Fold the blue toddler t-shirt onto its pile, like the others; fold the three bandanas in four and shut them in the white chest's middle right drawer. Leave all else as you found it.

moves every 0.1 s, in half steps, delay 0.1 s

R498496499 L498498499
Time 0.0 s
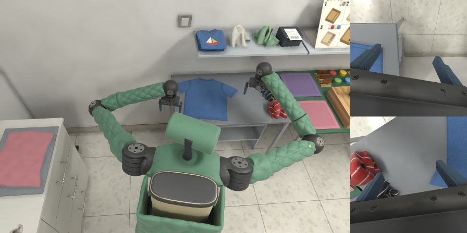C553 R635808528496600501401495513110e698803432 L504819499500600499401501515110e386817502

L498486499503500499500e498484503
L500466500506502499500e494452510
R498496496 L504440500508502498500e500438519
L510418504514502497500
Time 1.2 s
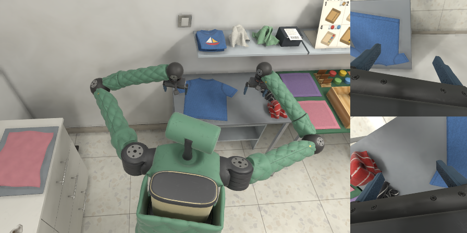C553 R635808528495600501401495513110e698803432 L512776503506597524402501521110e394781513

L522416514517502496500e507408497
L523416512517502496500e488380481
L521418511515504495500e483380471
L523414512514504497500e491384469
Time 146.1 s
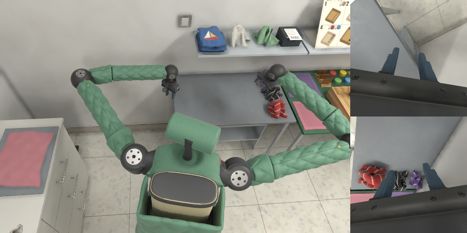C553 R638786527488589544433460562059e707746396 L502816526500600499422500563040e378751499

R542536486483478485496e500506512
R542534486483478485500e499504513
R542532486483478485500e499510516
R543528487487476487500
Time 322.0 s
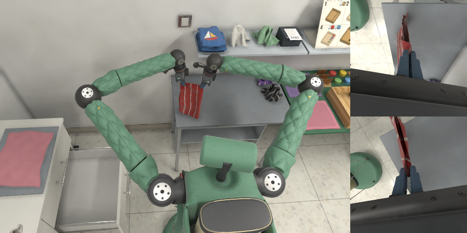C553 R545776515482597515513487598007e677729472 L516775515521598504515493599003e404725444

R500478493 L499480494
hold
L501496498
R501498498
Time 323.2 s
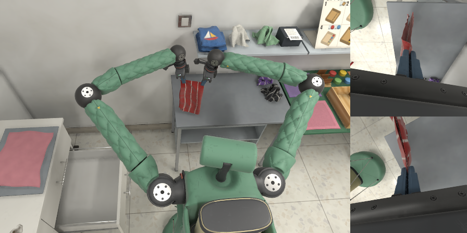C553 R545771514481597513513490599003e676728472 L516770514521598502515495599003e404723443

L499498497
hold
hold
hold
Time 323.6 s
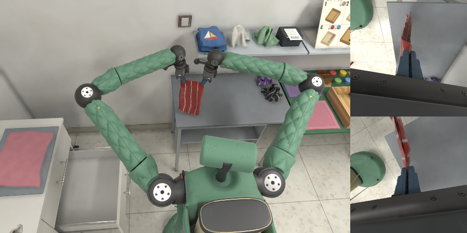C553 R545771514481597513513490599003e676728472 L516770513521598502515495599003e404723443

hold
hold
hold
hold
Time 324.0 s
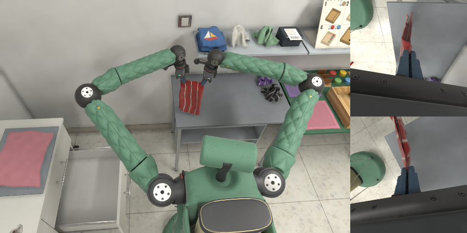C553 R545771514481597513513490599003e676728472 L516770513521598502515495599003e404723443

hold
B500500501
B501500508
B502500518
B502500529
B503500540
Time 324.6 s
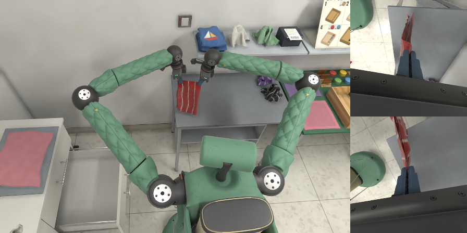C553 R539771514481597512509490599003e673728476 L510770513520598503511495599003e402723439

B504499549
B505499559
B506500566
B507500571
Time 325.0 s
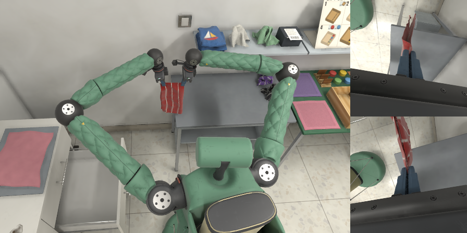C553 R511771512479597509493490599003e652728493 L483770505520598506495495600003e389723418

B507500575
B506500579
B506500577
B507500576
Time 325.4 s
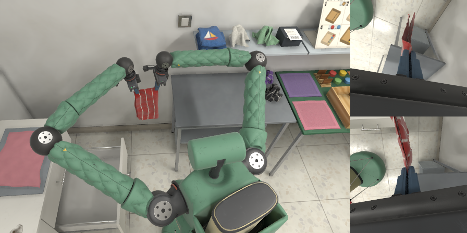C553 R473771501478597504471490595003e615728515 L447770488518598510472495596003e376723382

B507500574
B506500571
B505500563
B505500555
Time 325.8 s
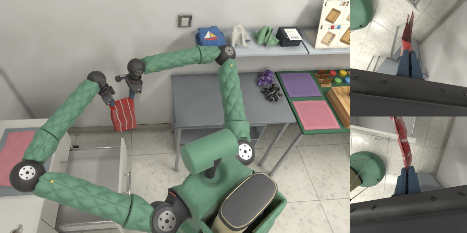C553 R441771483478597499451490587003e576728527 L418770465515598514452495588003e371723345

B504500546
B503500536
B502500525
B501500513
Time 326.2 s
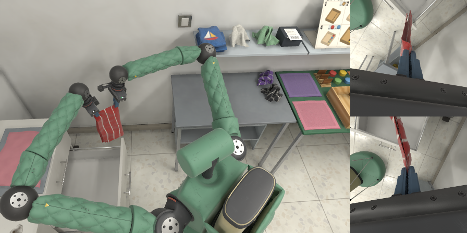C553 R424771469478597496441490580003e549728530 L403770448514598516441495581003e373723321

B501498508
B504495516
B508490531
B511485545
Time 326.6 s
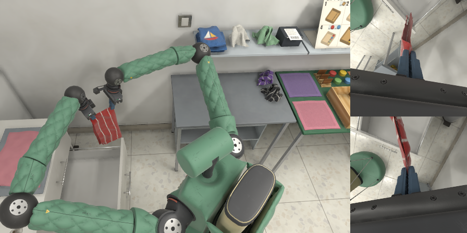C553 R419771465478597495437490577003e541728532 L399769443512598517438495578003e374723315

B514482556
B516479563
B518477570
B518478570
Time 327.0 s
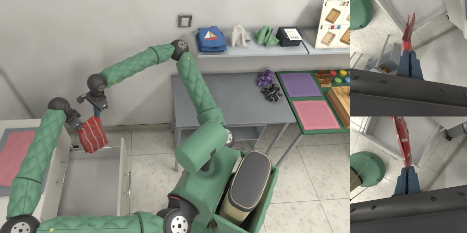C553 R400771450479597491424490565003e512728537 L385770426510598519425495566003e382723297

B516480566
B514482558
B511485546
B507490531
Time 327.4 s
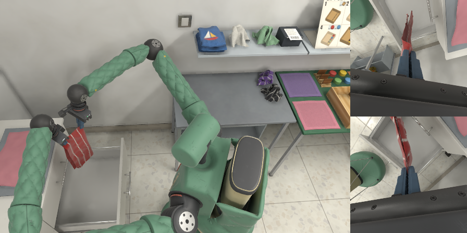C553 R385771432481597488414490550003e477728538 L374770405506598520414495551003e396723276

B504495516
R503496499
hold
hold
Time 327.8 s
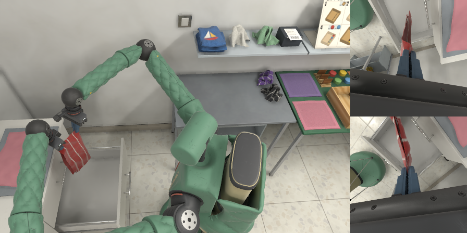C553 R382771428482597487412490546003e466727537 L372770400505598520412495547003e401723271

L500498500
hold
hold
hold
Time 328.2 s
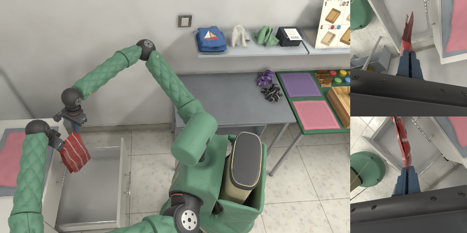C553 R382771428482597487412490546003e466728537 L372770400505598520412495547003e401723271

hold
hold
R497510505500498500500 L501510503500498500500
R494524510502494501500 L500524507500494500500
R488540516503490499500 L499540513503490499500
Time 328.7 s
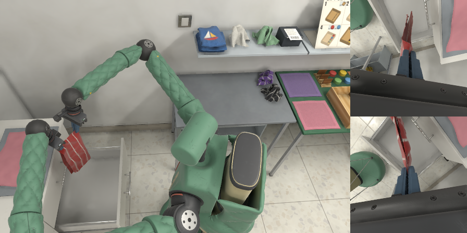C553 R381772428482597487412490546003e466728537 L372770400505598520412495547003e400723271

R485548521503488499500 L497548517503488499500e483520516
R484554523502486501500 L497554517503486499500e484518518
R484554523502486501500 L497554520502486501500e482520517
R485554524503488499500 L498554518502486501500e481524519
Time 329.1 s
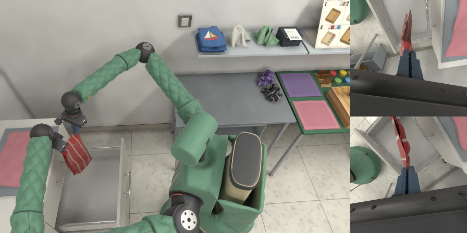C553 R378782432483598487408489537003e465735539 L371781404504597522408495539003e398726273

R486554522503488499500 L498554518504488500500e481524519
R486556522502486501500 L498556518504488500500
R486556522503486502500 L497556517502486501500
R488556523504486500500 L498556518502486501500
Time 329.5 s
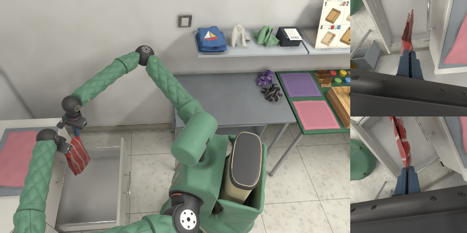C553 R374795437485598487405489528003e464742541 L371794408501597524405494530003e395729276

R486556522503486499500e489534503 L498558518503486499500e481526523
R487554520502488501500e490530501 L497554517503488499500e483522524
R488554519502490504500 L497554517503490502500e482524526
R487554520502492504500 L497554517502490504500e482528526
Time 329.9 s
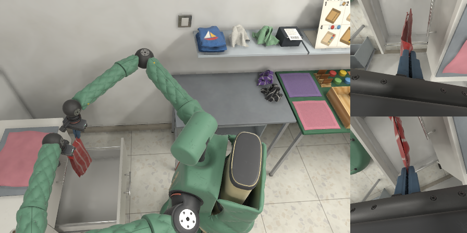C553 R371808442486598487402488518003e463748543 L370807413499597526402494520003e393733279

R486556522503490502500 L496556518502490504500e480528528
R486556519503490502500 L496556518503490502500e480528528
R486556519503490502500 L498556518503490502500e482528526
R488558519503492502500 L499556516502492504500e482530529
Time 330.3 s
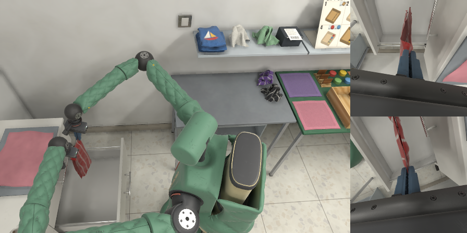C553 R368820447485598488402486511003e462754544 L369820417496596527401492513003e390737284

R488556519502492504500 L498556518502492504500e481530531
R488556519502490504500 L498558518503490502500e481532531
R488558519502490504500 L498556518503490502500
R490558517503490502500 L497558517502490504500
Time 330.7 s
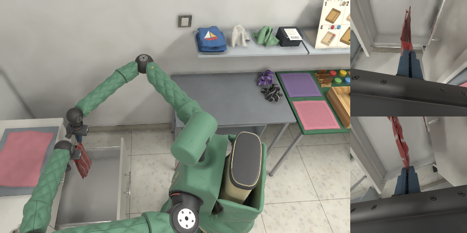C553 R365833451484598489401484503003e462760545 L369833422492595529401490506003e387741289

R491558518503490502500 L497556517502490504500
R492556516502490504500 L497554517503490502500e483532534
R492556516504492505500 L498556518503490502500
R493544512503494502500 L499544513502492504500
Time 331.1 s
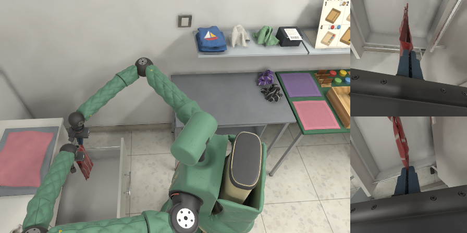C553 R363847455483598489402483496003e461767545 L368846426488595530401488498003e384747295

R495534509502494501500 L502532508502494504500
R498514503 L501514503
hold
hold
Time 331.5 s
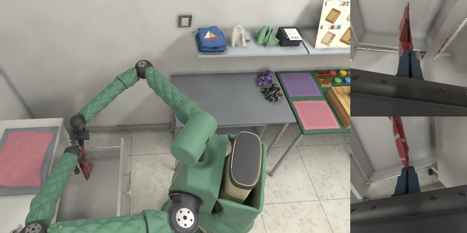C553 R361855458483598490402482491003e461771545 L368854429485594531401486494003e382751299

hold
hold
hold
R499498497
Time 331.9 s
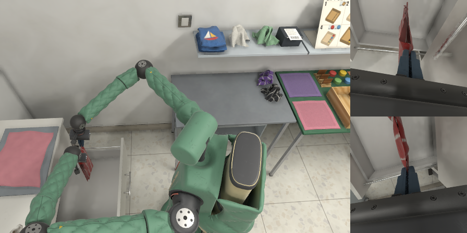C553 R361855458482598490402481491003e461771545 L368854429485594531401486494003e382751299

R498496496 L500496496
hold
hold
L501498498
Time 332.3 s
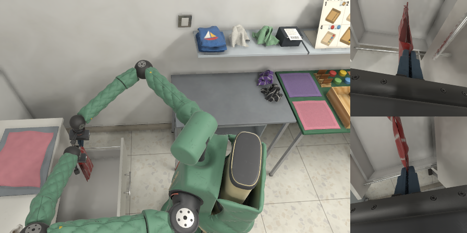C553 R361855457482598490402481492003e460771545 L368854429485594531401486494003e382751298

hold
hold
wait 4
R494504499 L495504497
R488512497 L488512497
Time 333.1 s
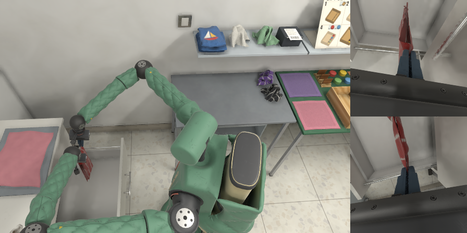C553 R361855457482598490402481492003e460771545 L367854429485594531401486494003e382751298

R483520497502500501500 L483522497e494522510
R482524498e477514481 L484526495501500498500e494524510
R489526498 L493528496
R500526500501500498500 L503528499
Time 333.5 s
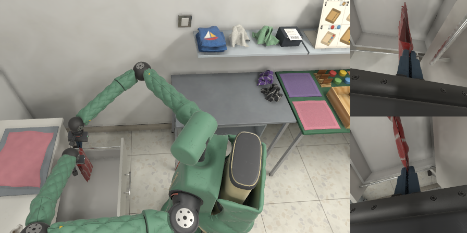C553 R357860457482598490402481491003e458773543 L364859428486594531401487494003e382753299

R513530501 L514528499500500500500
R523528500501500498500 L522526499499500497500
R529526502501500498500 L528526501500500496500
R528524503500500496500 L528524501500500496500
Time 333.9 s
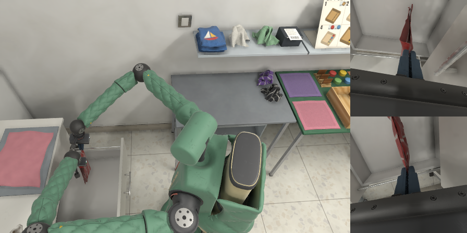C553 R359866457484598491402483491003e457776543 L366866428487594531401488494003e381758300

R529522502500500496500 L531522500500500496500
R529520502501500494500 L533522499500500496500e495518511
R532520501501500494500 L533522499501500494500
R532520501501500494500 L532520501501498494500
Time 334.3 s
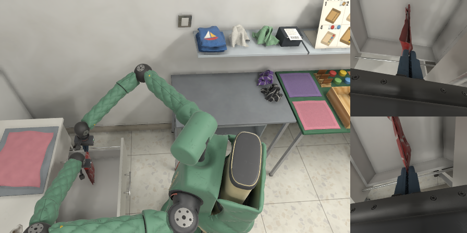C553 R366872458487599491401486491003e459778545 L373871429490595531401492494003e380761301

R532522501501500494500 L532520501501498494500
R531522503501500494500e500514500 L532520501501500494500
R531520503501500494500e498508499 L532520501500500493500
R532520501501500494500 L532522501500500493500
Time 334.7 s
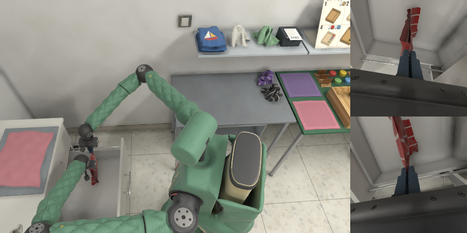C553 R372877458491599491401491491003e461780546 L379876429494595532400497493003e379765302

R532522501501500491500 L532522501500500493500
R529520502501500491500 L531520500501500494500
R529522502501500494500 L531522500501500494500e496526510
R531522500501500494500 L531524500501500491500e496524514
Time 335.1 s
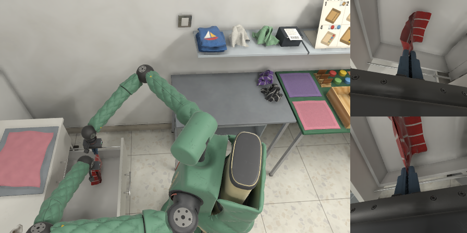C553 R379882459497600492400496491003e462782547 L386881430499595532400502493003e379769303

R531522500500500493500 L529522502501500491500e496528510
R532524501501500491500 L531522500501500494500
R532524501502500492500 L531524500501500494500
R531522500501500494500 L531522500500500493500
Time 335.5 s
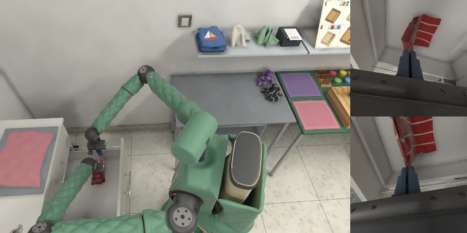C553 R386888459503600492400502491003e463784548 L392887430505595532401507493003e378773305

R529522502501500494500 L531522500500500493500
R531524503501500491500 L532524501501500494500
R529522502501500491500 L529524502502500492500
R529522502501500494500 L531524500501500491500e499528513
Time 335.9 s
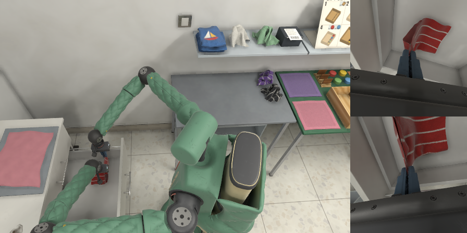C553 R392893460508599492401507491003e464787548 L399892431510594532401512493003e378778306

R528522501501500494500 L529524499500500493500
R528524501501500494500 L528522501501500494500
R523520500501500494500 L523518500501500494500
R516512501500500496500 L516512501
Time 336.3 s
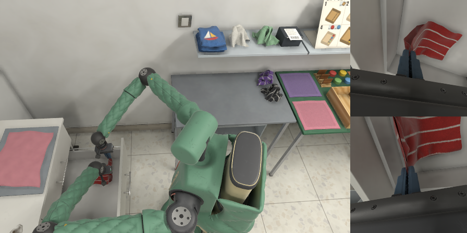C553 R398899460513599493401512491003e465789548 L405898431515593533402518493003e378783307

R507504500 L509504501
hold
hold
hold
